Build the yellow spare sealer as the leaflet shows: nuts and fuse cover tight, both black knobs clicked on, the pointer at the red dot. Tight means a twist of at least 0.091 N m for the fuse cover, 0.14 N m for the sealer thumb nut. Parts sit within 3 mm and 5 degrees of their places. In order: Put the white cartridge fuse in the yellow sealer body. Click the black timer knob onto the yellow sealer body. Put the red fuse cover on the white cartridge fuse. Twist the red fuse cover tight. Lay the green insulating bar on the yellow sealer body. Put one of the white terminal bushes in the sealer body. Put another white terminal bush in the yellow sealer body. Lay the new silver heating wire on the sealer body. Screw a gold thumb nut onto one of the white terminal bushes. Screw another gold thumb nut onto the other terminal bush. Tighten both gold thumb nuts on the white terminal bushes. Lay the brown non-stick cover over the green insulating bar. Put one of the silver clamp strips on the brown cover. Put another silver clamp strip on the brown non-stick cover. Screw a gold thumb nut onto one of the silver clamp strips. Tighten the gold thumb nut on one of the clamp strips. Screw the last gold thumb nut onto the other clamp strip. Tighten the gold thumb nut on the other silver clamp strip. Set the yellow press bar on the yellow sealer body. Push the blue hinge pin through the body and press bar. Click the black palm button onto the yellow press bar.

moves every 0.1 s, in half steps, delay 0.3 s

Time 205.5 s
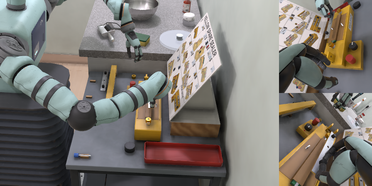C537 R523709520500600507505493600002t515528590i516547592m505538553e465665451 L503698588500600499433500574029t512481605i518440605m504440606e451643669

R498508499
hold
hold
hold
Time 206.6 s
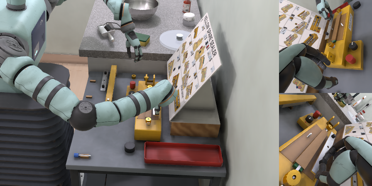C537 R527713517500600507505493600002t515528590i516547592m505538553e466667454 L503698588500600499433500574029t512481605i518440605m504440606e451643669

R499498502
R501498503503502499500
R501498503
R499500502500504500500
R500502500
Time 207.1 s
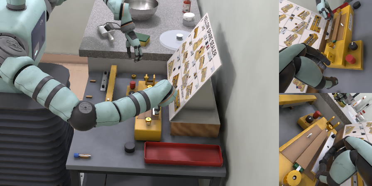C537 R527713517500600507505493600002t515528590i516547592m505538553e466667454 L503698588500600499433500574029t512481605i518440605m504440606e451643669

R500504500
R497506501
R497506501
R498506499
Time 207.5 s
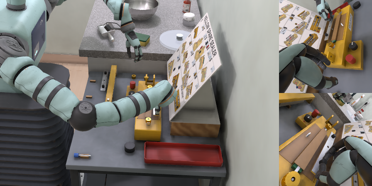C537 R527714518500600508507492599002t515528590i516547592m505538553e466668454 L503698588500600499433500574029t512481605i518440605m504440606e451643669

R496506498t501507497i501492495m500500499
R496506498
R498506499
R498506499
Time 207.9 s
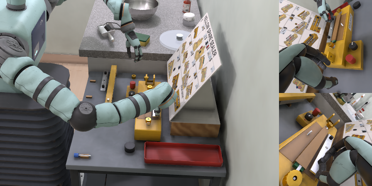C537 R528716518500600508507492599002t515528590i516547592m505538553e466669455 L503698588500600499433500574029t512481605i518440605m504440606e451643669

R497506501
R497504501
R498496499
hold
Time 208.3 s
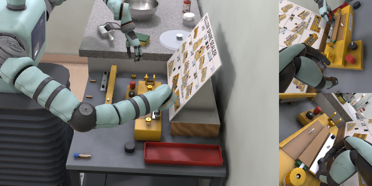C537 R528718518500600508507492599001t515528590i515547592m505538552e465670455 L503698588500600499433500574029t512481605i518440605m504440606e451643669

hold
hold
hold
hold
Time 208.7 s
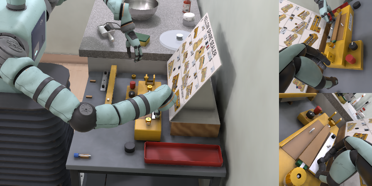C537 R528719518500600508507492599001t515528590i516546592m505538552e466670455 L503698588500600499433500574029t512481605i518440605m504440606e451643669

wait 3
R496496498501500503500
R498496499500498504500
R498496499500498504500
hold
R498496499498498504500
R500496500498498504500
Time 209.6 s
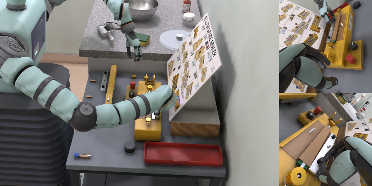C537 R528719518498600508507492599001t515528590i516546592m505538552e466670456 L502698588500600499433500574029t512481605i518440605m504440606e451643669

R500496500500500504500
R498496499500498504500
R498496499498498504500
R498496499498498504500
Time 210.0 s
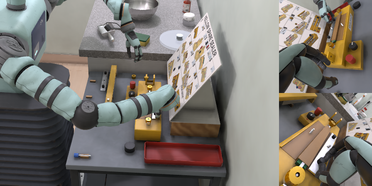C537 R528718518496600508506493600001t515528590i516546591m505538552e467669458 L503698588500600499433500574029t512481605i518440605m504440606e451643669

R499496497500500504500
R498496499500500504500
R498496499498498504500
Rt499502500i500499501
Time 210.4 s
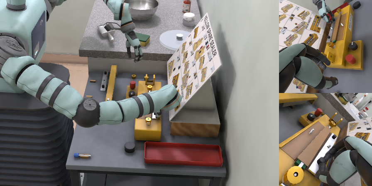C537 R528718518492599507505494600001t516528590i516546591m505538552e468668459 L503698588500600499433500574029t512481605i518440605m504440606e451643669

R497498501t499500501i500500502m500500501
Rt499503502i500500502m500499510
hold
Rt500504501
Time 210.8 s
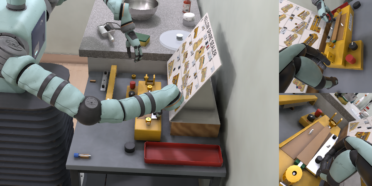C537 R528718518489599506504494600000t516532589i516542589m505537552e469668461 L503698588500600499433500574029t512481605i518440605m504440606e451643669

Rt500501499i500498499
Rt501503498i501496498m500500499
Rm500500497
hold
